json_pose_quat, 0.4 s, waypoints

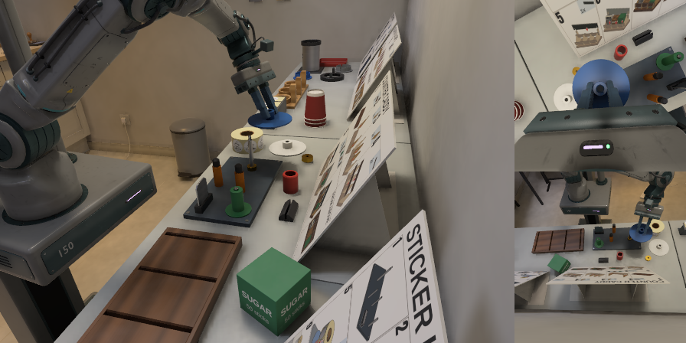R 417 412 925, 44 -12 -89, -27 -96 -1, 24. Camera 745 -404 1235, -37 80 -48, 92 38 -6
{"arm": {"position": [0.417, 0.412, 0.925], "rotation": [0.029, 0.962, -0.135, 0.235], "gripper": 0.024}}

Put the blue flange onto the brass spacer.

{"arm": {"position": [0.375, 0.373, 0.905], "rotation": [0.053, 0.949, -0.212, 0.228], "gripper": 0.014}}
